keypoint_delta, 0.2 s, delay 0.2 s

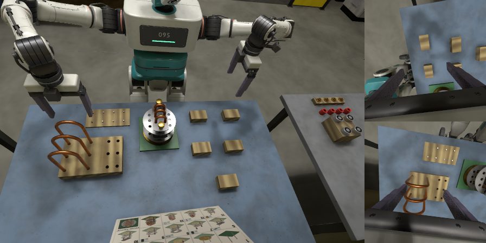R -302 603 383, 0 100 0, 99 0 14, 111. L 323 591 606, 0 100 0, 14 0 -99, 128. Base. Camera 872, 12 84 53, 99 -15 0

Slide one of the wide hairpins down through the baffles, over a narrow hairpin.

R469517494496500500505501501 L500500500500500495499500504 B500500500
